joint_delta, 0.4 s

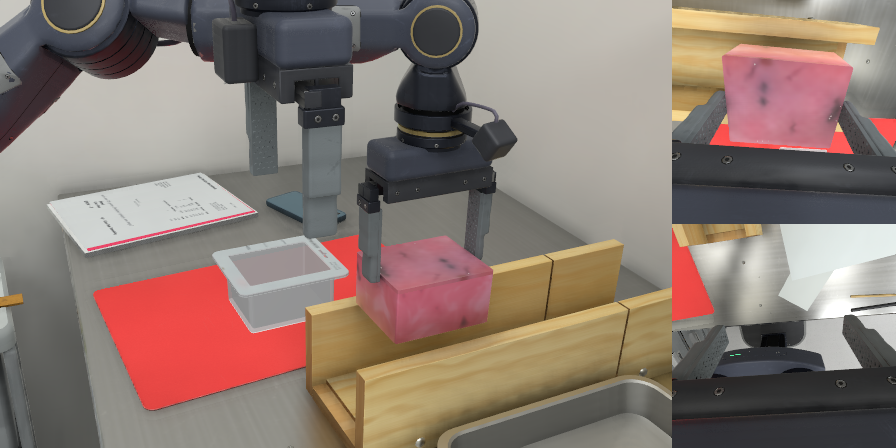R joints -16 18 15 78 -22 95 31, 428 -125 1196, 0 0 -100, 0 -100 0, 110. L joints -22 61 13 39 -29 91 -57, 604 -9 1055, 0 0 -100, -100 -4 0, 105. Torso joints 530. Camera 273 -590 1385, 35 85 -41, 93 -37 1

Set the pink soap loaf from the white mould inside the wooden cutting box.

R500500500500500500500500 L518508496560498434513490
